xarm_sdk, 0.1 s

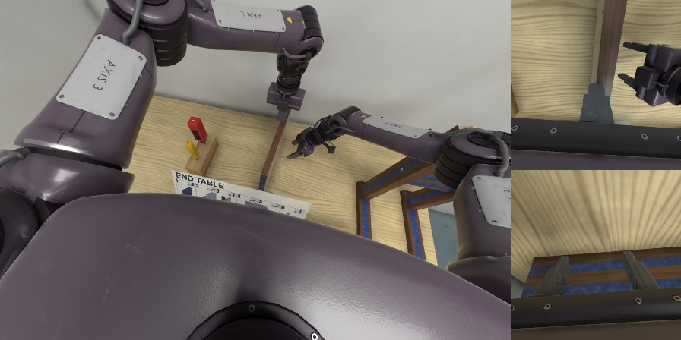R 561 -43 66, 4 47 -88, -100 8 0, 70. L 567 34 244, 0 0 -100, -8 -100 0, 0. Base. Camera 116 15 727, 42 11 -90, 25 -97 0
right.set_servo_cartesian([560.9, -43.2, 66.1, -179.9, 28.0, -94.6])
right.set_gripper_position(539)
left.set_servo_cartesian([567.3, 34.0, 244.4, -180.0, 0.0, -4.6])
left.set_gripper_position(0)
base.move(0.0, 0.0, 0.0)

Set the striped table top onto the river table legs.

right.set_servo_cartesian([561.5, -42.8, 66.1, -180.0, 27.9, -94.6])
left.set_servo_cartesian([567.6, 34.1, 240.7, -180.0, 0.1, -4.7])
